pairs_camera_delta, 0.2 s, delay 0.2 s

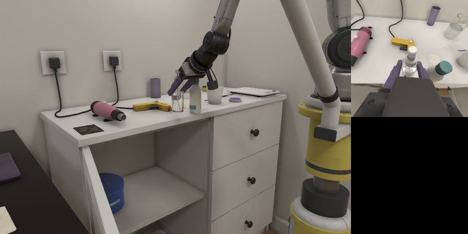R 5 -88 890, -44 47 76, 81 -15 56, 41. Camera 583, -1 -97 -24

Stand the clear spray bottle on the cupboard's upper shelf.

position x=+7 y=-33 z=-21 rotation rx=-0.2 ry=-16.0 rz=-4.0 grip=-39
